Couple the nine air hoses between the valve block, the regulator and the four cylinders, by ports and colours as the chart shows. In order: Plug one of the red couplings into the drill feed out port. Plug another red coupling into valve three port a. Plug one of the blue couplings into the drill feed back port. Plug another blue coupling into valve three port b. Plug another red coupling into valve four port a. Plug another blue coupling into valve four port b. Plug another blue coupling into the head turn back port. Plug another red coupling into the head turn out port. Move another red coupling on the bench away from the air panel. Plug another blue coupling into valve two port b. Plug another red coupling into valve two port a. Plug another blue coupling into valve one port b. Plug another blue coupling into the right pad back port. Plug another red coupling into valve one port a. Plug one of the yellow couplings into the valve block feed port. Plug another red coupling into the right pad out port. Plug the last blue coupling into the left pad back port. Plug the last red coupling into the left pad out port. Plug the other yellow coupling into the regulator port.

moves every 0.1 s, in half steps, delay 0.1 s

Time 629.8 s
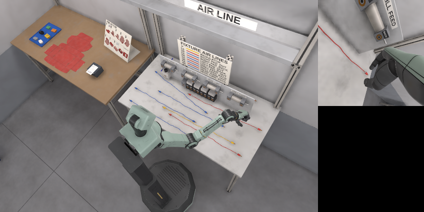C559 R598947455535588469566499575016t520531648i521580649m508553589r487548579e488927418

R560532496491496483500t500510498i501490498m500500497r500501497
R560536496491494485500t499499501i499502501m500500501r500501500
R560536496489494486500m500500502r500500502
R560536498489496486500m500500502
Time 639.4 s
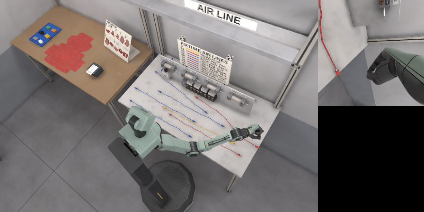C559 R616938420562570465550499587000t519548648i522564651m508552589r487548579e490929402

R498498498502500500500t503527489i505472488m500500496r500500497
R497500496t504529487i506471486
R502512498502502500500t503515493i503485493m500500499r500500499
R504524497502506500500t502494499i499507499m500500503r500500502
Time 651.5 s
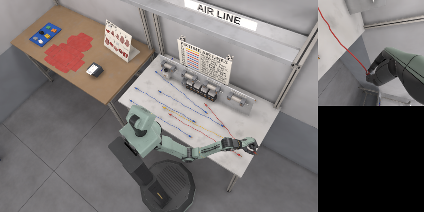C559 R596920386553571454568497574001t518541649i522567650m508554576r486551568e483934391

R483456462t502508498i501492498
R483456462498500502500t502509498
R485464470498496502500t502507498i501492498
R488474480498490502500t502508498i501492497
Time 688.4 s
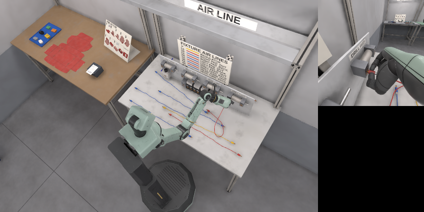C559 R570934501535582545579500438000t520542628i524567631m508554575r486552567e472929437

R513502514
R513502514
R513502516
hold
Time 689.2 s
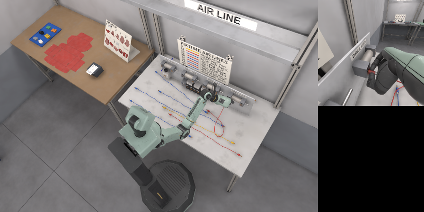C559 R571934502535582545578500438000t519542628i524567631m508554575r486552567e472929438

R513502518
R515502518
R505504505
hold
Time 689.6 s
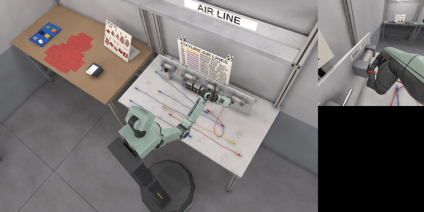C559 R570934502535582545579500438000t520542628i524567631m508554575r486552567e472929438

hold
hold
hold
hold
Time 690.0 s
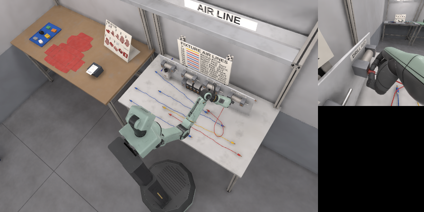C559 R571934502535582545579500438000t520542628i525567631m508554575r486552567e472929438

hold
hold
R503502506
R503502504
R502502502
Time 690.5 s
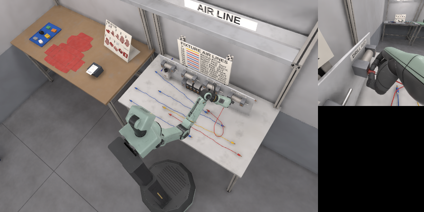C559 R570934502535582545579500438000t520542628i525567631m508554575r486552567e472929438

R500502500t505523487
hold
R500500498t505522488i505478485
hold
R497502496t505524487i505477484
Rt504520489i504480487
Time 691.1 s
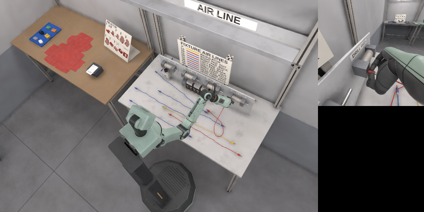C559 R570934502535582545579500438000t521542628i525567631m508554575r486552567e472929438

Rt504519489i504481487
Rt504521488i504479485
Rt504523486i504477483
Ri505477483
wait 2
R500500502
R505500505
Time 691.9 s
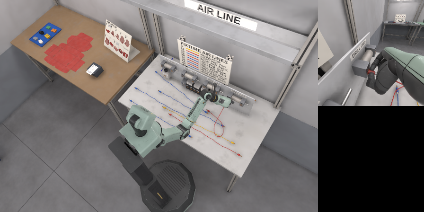C559 R570934502535582545579500438000t520542628i524567631m508554575r486552567e472929438

R508500509t504522488i505478485
R510500510t504522487
R511500514t505523486i505477483
R513500516
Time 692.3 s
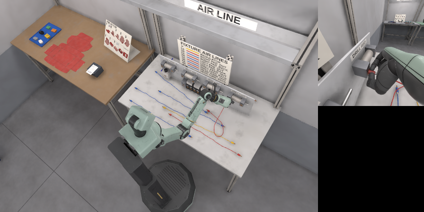C559 R570934502535582545578500438000t520542628i524567631m508554575r486552567e472928438

R513500518i505477484
R516500520
hold
R518500521
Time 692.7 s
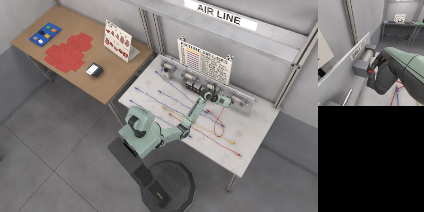C559 R571934502535582544578500438000t520542628i524567631m508554575r486552567e472928438

hold
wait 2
R513500518
R511500514
R508500509
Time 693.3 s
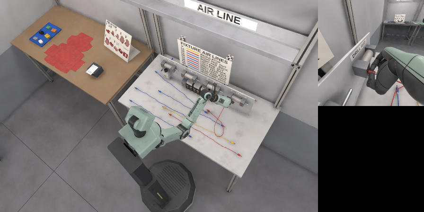C559 R571934502535582545578500438000t520542628i524567631m508554575r486552567e472929438

R505500505
R503500504500498500500
hold
hold
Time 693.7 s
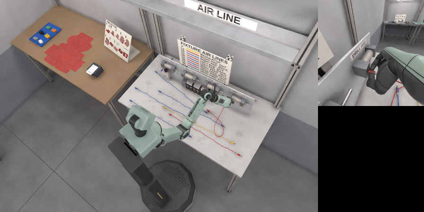C559 R570934502535582545579500438000t520542628i525567631m508554575r486552567e472929438

R500500500
hold
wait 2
Rt504520489i504480487
Rt502509496i502491495
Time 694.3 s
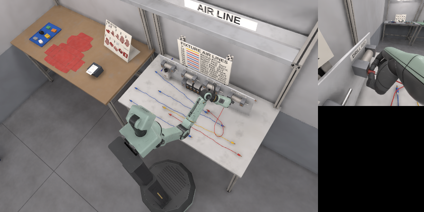C559 R570934502535582545579500438000t520542628i525567632m508554575r486552567e472929438

Rt500499500i500499500
Ri500501500
Rt500499500
Rt500499500i500501500
Rt500498500i500502500
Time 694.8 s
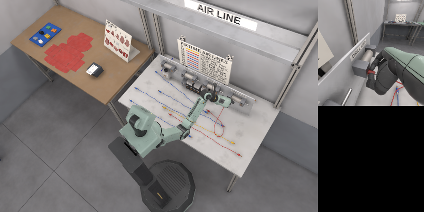C559 R570933502535582545579500439002t520540628i525569632m508554575r486552567e472929438

Rt500494500i499507499m500499503r500499502
Rt501490501i498512498m500498508r500497507
Rt502492501i499509499m500498509r500497508
Rt501498500i499504500m500499508r500498508
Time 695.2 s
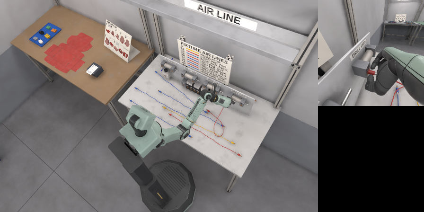C559 R570934502535582545579500439015t521531629i523579630m508552583r486549573e472929437

Rm500501506r500499505
Rt501503500i500499500m500501504r500500504
Rm500501503
hold
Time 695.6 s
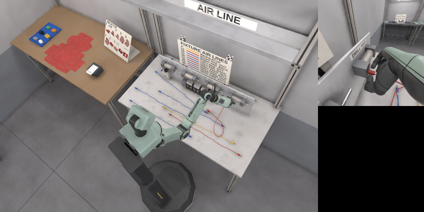C559 R570934502535582545579500439013t522534629i523579631m508553589r486548579e472929437

hold
R500492500
R500484498
R495476493
R487472486500498500500
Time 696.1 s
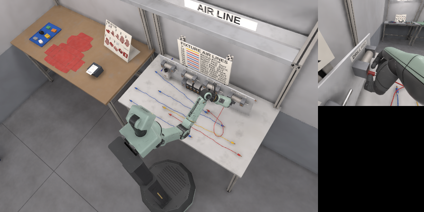C559 R570931502535582545579500439013t523534629i523579631m508553590r486549580e472929438

R480474479496488503500
R472480476494478503500
R466484477494476503500
R462490478494478503500
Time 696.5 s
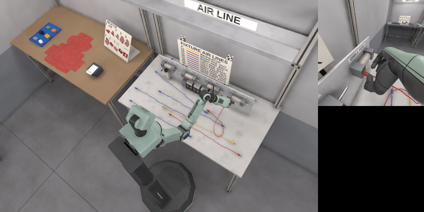C559 R565926497529584546585500448013t523534629i523579630m508553590r486549580e471931434

R462494482494482503500
R465496486496484503500
R472498491498488502500
R481500493498492502500
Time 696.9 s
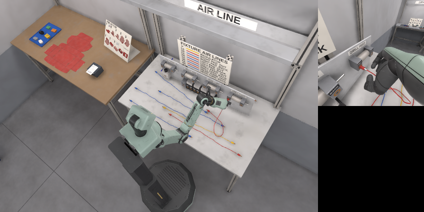C559 R556925494521586547591500460013t523534629i523579630m508553590r486549580e468934430

hold
hold
hold
hold
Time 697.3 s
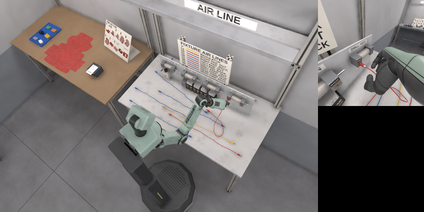C559 R554925493519586547592500462013t523534629i523579630m508553590r486549580e468934430

R492500501500496500500
R482502503498490500500
R473508507498482500500
R465512510498474500500
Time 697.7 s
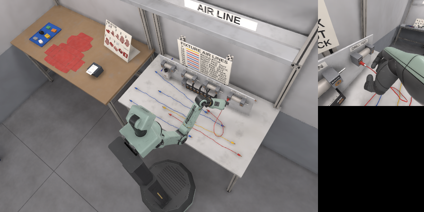C559 R552925494517587547594500467013t523534629i523579630m508553590r486549580e466936429

R459518511500470500500
R459522511500468500500
R461528511498466500500
R466530512498464500500
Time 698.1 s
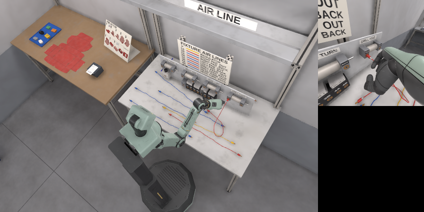C559 R542930496506587549599499490013t523534629i523579630m508553590r486549580e461939423

R470534513498466502500
R476536514500466502500
R482538513500466502500
R486540511502466502500
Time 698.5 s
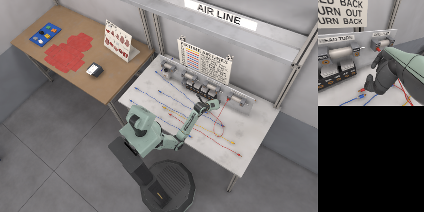C559 R535938499492588547599500517013t523534629i523579630m508553590r486549580e459941419

R488548510504466501500
R490554510504466501500
R494558513505468503500
R498560513507470503500
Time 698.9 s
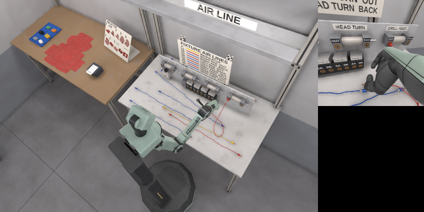C559 R532948502479587545591501542013t523534629i523579630m508553590r486549580e459942415

R500556512506472501500
R502550510504478501500
R503538508502484502500
R505526503502490502500
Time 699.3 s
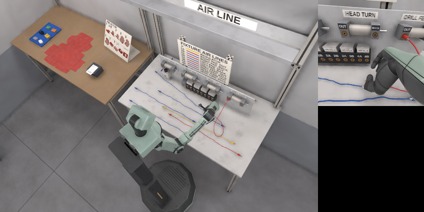C559 R532960504468585543581500559013t523534629i523579630m508553590r486549580e461942414

R502512502
hold
hold
R500502500i500498500
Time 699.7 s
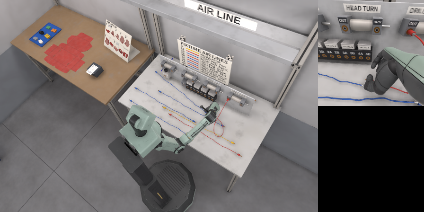C559 R532962505467584542579500562013t523534629i523579630m508553590r486549580e461942414

R504504497t500501499i500498499
R505506495t500505498i501495498m500500497r500500498
R505508495500498500500t500500499i500499500m500499500r500500501
R505508495t500503499i500497499m500500499r500500499
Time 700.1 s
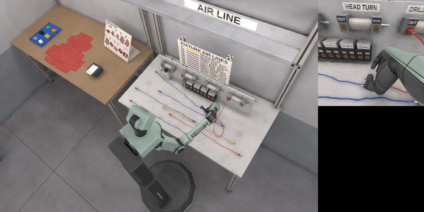C559 R533964504466584542578500562008t523537628i524576629m508553588r486549579e461942414

R505508495t499498501i499502501m500500502r500500501
R505508493
R505508493t500498501
R505508495
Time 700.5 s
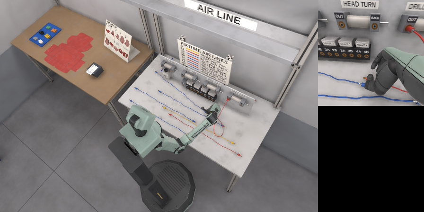C559 R534966503466584542578500562011t522535628i523577630m508552590r486549580e462942414

R505510495
R503510495
R503510495
R504508497500498500500
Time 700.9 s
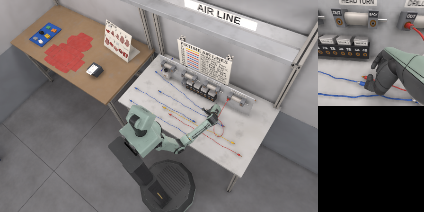C559 R535968502466584542578500562011t522535629i523577630m508553590r486549580e462942413

R504508497
R505510495
R505510495
R504510497
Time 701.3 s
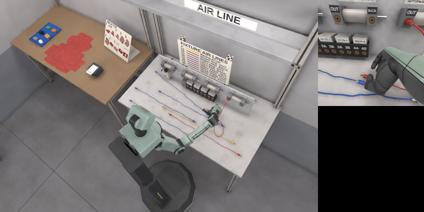C559 R536970501466584542578500563011t522535629i523577630m508553590r486549580e462942413

R502510498
R502512498
R502512498
R502510498
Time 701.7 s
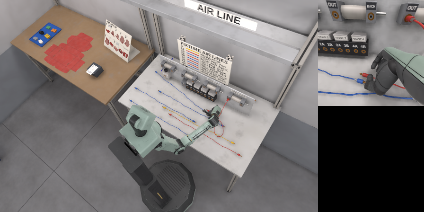C559 R536973500466584542578500563011t522535629i523577630m508553590r486549580e462942412

R502510498500498498500
R502510498
R502510500
R500512500
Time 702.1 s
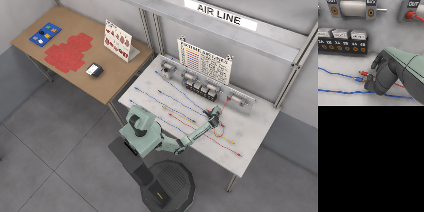C559 R537975500466585541577500564011t522535629i523577630m508553590r486549580e462942412

R500512500
R500510500
R500510500
R500510500
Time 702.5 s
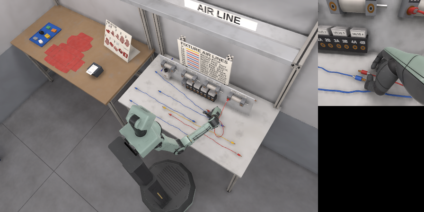C559 R537977500466585541577500564011t522535629i523577630m508553590r486549580e462942412

R500510500
R498510500
R497508505
R493504507
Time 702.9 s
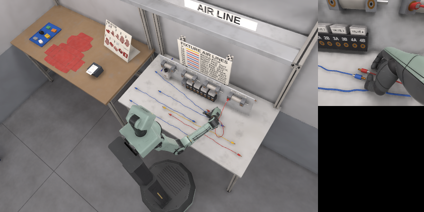C559 R537979500466584541577500564011t522535629i523577630m508553590r486549580e461942412

R493502509
R493500509
R493500507
R493500507
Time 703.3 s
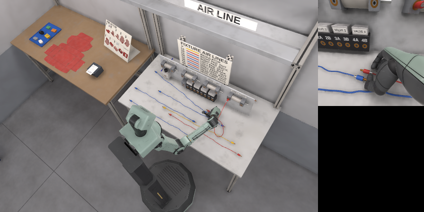C559 R535980502466585541577500564011t522535629i523577630m508553590r486549580e461942413

R493500507
R495500505
hold
hold
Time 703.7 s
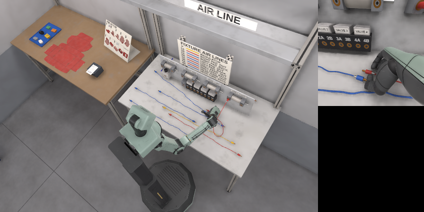C559 R534980503466585541577500564011t522535629i523577630m508553590r486549580e460942413

hold
R498502502
R497504505
R497504505
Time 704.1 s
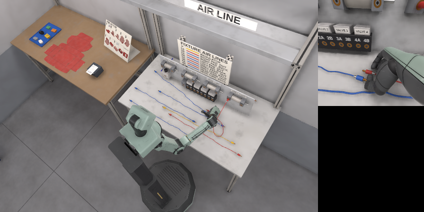C559 R534980504466585541577500564011t522535629i523577630m508553590r486549580e460942413

R498504502
R498504500
hold
hold
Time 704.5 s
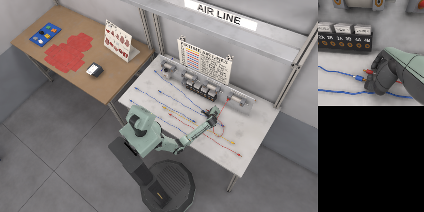C559 R534980504466585541577500564011t523535628i523577630m508553590r486549580e460942413

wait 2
Rt499500501
hold
Rt499499501
hold
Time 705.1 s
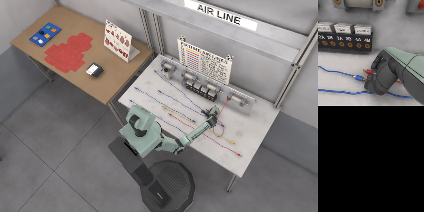C559 R534980504466585541577500564010t523536629i523577630m508553590r486549580e460942413

hold
R500504500
Rt499503500i500497500
Rt500504500i501495500
R500502500t500504500
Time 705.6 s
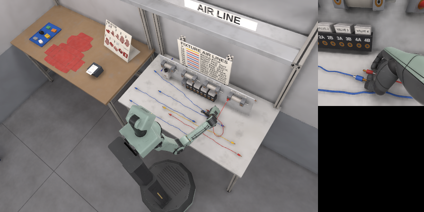C559 R534980504466585541577500564007t523537629i524575630m508553590r486549580e460942413

Ri501495500
Rt499502500i500495500
Ri500495500
Rt499502500i500498500
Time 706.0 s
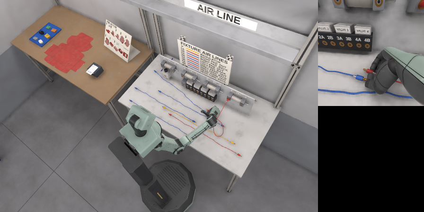C559 R534980504466585541577500564002t523540629i524569631m508553590r486549580e460942413

Rt500501499i501498499m500500499
Rt500503498i501496498m500500496r500500496
hold
R500502500t500502499i500497499m500500496
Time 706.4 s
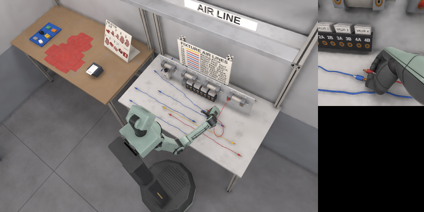C559 R534980504466585541577500564001t523540628i525568630m508553587r486549577e460942413

Rt500502500m500500496r500500497
Rm500500496r500500497
Rt500503500i501497499m500500496r500501497
Rt500503499i501496498m500500497r500501497
